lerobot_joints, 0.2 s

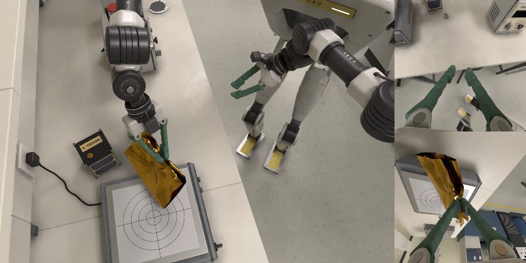R joints 135 28 -104 74 -64 21 72, 724 -181 198, 17 36 -92, -93 35 -4, 1. L joints 123 1 -95 133 -67 -40 154, 369 -123 141, 32 -59 -74, -88 -47 0, 26. Torso joints 432. Camera 961 98 951, -41 -27 -87, -52 85 -2
{"right_j1.pos": 134.8, "right_j2.pos": 28.3, "right_j3.pos": -103.5, "right_j4.pos": 73.8, "right_j5.pos": -64.4, "right_j6.pos": 21.5, "right_j7.pos": 71.9, "right_grip.pos": 1, "left_j1.pos": 123.1, "left_j2.pos": 0.7, "left_j3.pos": -95.1, "left_j4.pos": 133.3, "left_j5.pos": -67.0, "left_j6.pos": -39.7, "left_j7.pos": 154.4, "left_grip.pos": 21, "t1.pos": 431.8}

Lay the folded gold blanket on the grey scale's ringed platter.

{"right_j1.pos": 132.6, "right_j2.pos": 21.6, "right_j3.pos": -101.8, "right_j4.pos": 64.9, "right_j5.pos": -63.4, "right_j6.pos": 17.2, "right_j7.pos": 80.5, "right_grip.pos": 2, "left_j1.pos": 123.0, "left_j2.pos": 0.9, "left_j3.pos": -95.1, "left_j4.pos": 133.3, "left_j5.pos": -66.9, "left_j6.pos": -39.8, "left_j7.pos": 154.2, "left_grip.pos": 21, "t1.pos": 431.8}
